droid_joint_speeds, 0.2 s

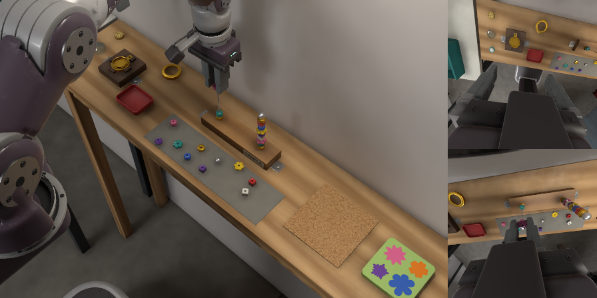R joints -14 62 7 75 0 36 11, 535 -72 141, 0 0 -100, 5 -100 0, 19. L joints 0 37 11 95 0 37 0, 490 188 258, 0 0 -100, 0 -100 0, 94. Torso joints 906. Base. Camera -2 -655 976, 41 44 -80, 69 -72 -5

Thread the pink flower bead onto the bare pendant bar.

[0.00, 0.02, 0.00, -0.01, 0.00, 0.00, 0.00, 1.00, 0.00, 0.00, 0.00, 0.00, 0.00, 0.00, 0.00, 0.00, 0.000, 0.000, 0.000, 0.00]
